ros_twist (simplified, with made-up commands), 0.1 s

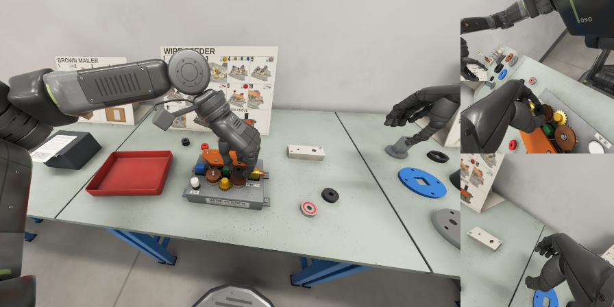R 527 -349 153, 1 14 -99, 100 4 2, 58, tips 15 11 124, 21 83 126, 4 83 125, -12 84 122, -27 85 109. L 405 31 99, 0 1 -100, 32 95 1, 10, tips 14 -28 124, 16 -63 126, 6 -44 70, -9 -40 62, -21 -39 56. Base. Head 8 35. Camera 169 10 396, 69 11 -71, 14 -99 -3

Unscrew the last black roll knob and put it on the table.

right_twist: {linear: {x: 0.000, y: 0.000, z: 0.000}, angular: {x: 0.00, y: 0.00, z: 0.00}}
right_gripper: {position: 0.058}
right_thumb: {thumb_x: 0.000, thumb_y: 0.000, thumb_z: 0.000}
right_index: {index_x: 0.000, index_y: 0.000, index_z: 0.000}
right_middle: {middle_x: 0.000, middle_y: 0.000, middle_z: 0.000}
right_ring: {ring_x: 0.000, ring_y: 0.000, ring_z: 0.000}
right_little: {little_x: 0.000, little_y: 0.000, little_z: 0.000}
left_twist: {linear: {x: 0.002, y: -0.002, z: 0.005}, angular: {x: -0.01, y: 0.00, z: 1.76}}
left_gripper: {position: 0.000}
left_thumb: {thumb_x: 0.000, thumb_y: 0.000, thumb_z: 0.000}
left_index: {index_x: 0.000, index_y: 0.000, index_z: 0.000}
left_middle: {middle_x: 0.000, middle_y: -0.001, middle_z: -0.016}
left_ring: {ring_x: -0.004, ring_y: 0.001, ring_z: -0.017}
left_little: {little_x: 0.000, little_y: 0.000, little_z: 0.000}
cmd_vel: {linear: {x: 0.000, y: 0.000}, angular: {z: 0.00}}
head: {pan: 0.00, tilt: 0.00}
